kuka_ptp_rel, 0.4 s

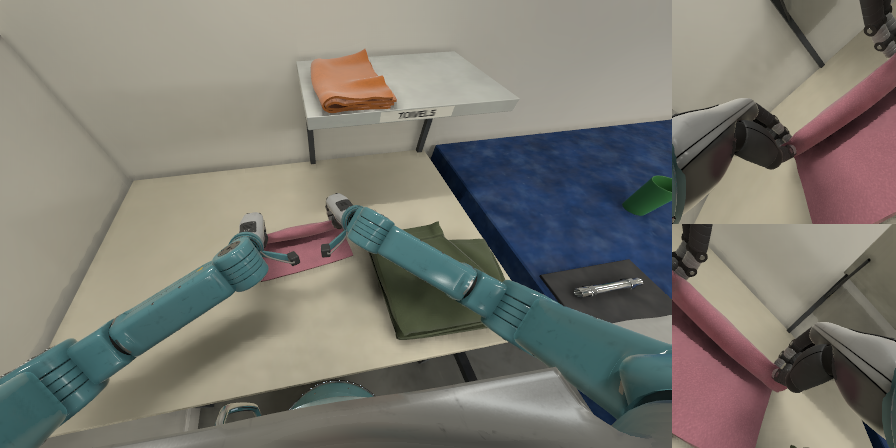R joints 35 20 -51 103 -3 -63 48, 541 -62 62, 30 7 -95, 93 19 31, 1, tips 16 42 122, 21 58 125, 4 56 124. L joints 37 28 -61 112 -12 -83 72, 509 129 62, 30 5 -95, -94 -15 -31, 2, tips 16 -41 122, 21 -58 125, 4 -59 125. Torso joints 322. Base. Head -8 52. Camera 138 -10 570, 61 -8 -79, -14 -99 0

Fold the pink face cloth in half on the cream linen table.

R: PTP_REL {A1 -5.30, A2 1.85, A3 -0.84, A4 2.32, A5 -7.18, A6 3.91, A7 3.41}
R: GRIP(0.0)
L: PTP_REL {A1 -4.16, A2 0.41, A3 -2.61, A4 0.61, A5 -8.05, A6 1.46, A7 4.07}
L: GRIP(0.0)
